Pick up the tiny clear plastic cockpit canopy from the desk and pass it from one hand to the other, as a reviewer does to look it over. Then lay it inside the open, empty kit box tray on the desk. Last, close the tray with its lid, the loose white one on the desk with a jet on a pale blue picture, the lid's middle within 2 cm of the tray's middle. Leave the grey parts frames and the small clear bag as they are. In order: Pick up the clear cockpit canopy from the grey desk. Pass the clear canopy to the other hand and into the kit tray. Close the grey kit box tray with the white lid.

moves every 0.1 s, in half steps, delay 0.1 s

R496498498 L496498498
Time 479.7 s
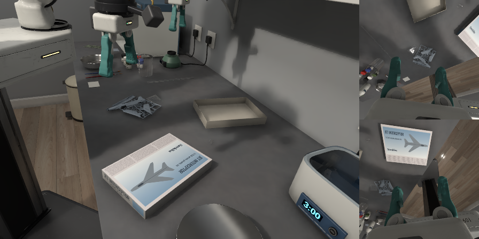C532 R471545362500600500464500407072e403455352 L499544458501600502464502407072e432454437

L501504494500504500500
L505512485500512500490
L514528467500526500500
L523546451500540500491
L530562437501552498500
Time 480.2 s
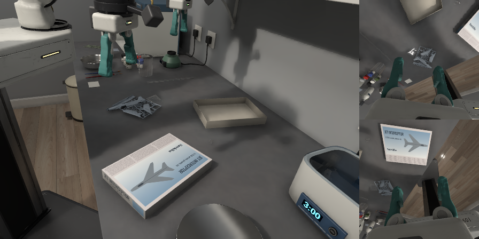C532 R471545362500600500464500407072e403455352 L501548454500600502454502411057e434455437

L533568429501558498491
L534572427501560498500
L536574428498560499492
L534576427498562499500
L531574428499562497491
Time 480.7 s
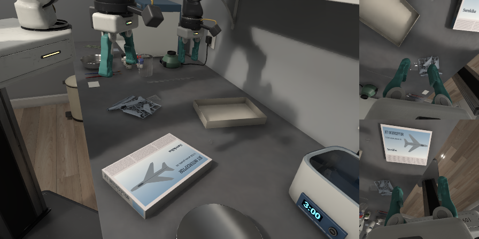C532 R471545362500600500464500407072e403455352 L509566437501600501418501443036e447462436

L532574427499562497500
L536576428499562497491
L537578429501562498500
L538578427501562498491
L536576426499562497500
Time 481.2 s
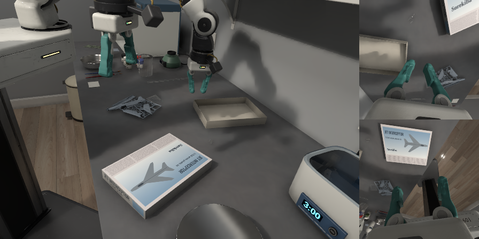C532 R471545362500600500464500407072e403455352 L518585420501600500400501492014e461476433

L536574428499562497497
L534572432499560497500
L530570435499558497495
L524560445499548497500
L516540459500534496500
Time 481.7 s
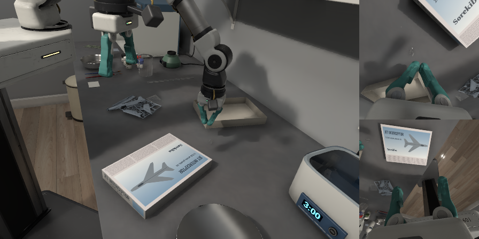C532 R471545362500600500464500407072e403455352 L526603403501600499409501541000e471497426

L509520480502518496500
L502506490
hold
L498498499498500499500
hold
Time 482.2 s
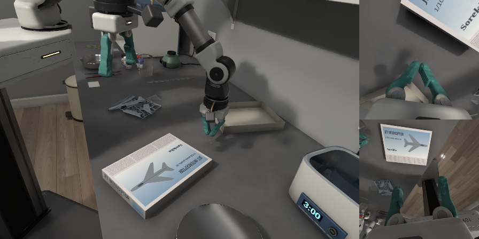C532 R471545362500600500464500407072e403455352 L528608399502600499414502551000e472504423

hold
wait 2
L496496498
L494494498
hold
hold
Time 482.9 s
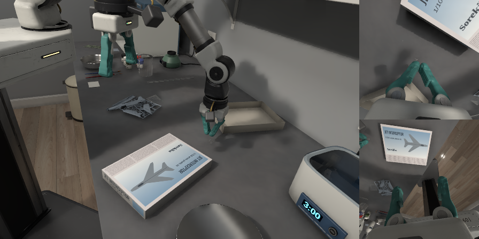C532 R471545362500600500464500407072e403455352 L527607399502600498414503551000e472504424

hold
L501502503
L504508506
L509518510500498500500
L511526514500496500500
L513528515501496498500
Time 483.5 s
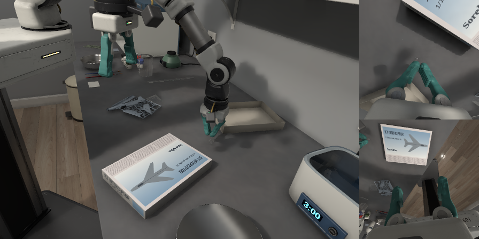C532 R471545362500600500464500407072e403455352 L528609400502600498414502551000e473506424

L510528511501496498500
L504522506
L499518502
L498512499
L496508498
